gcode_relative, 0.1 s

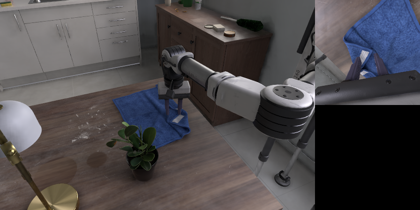R 651 -222 819, 0 0 -100, 95 -32 0, 34. Camera 914 356 1321, -26 -76 -60, -94 35 -3

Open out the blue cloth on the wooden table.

G91 G1 X0.2 Y0.5 Z-2.6 A0.0 B0.1 C-7.5 S34.2
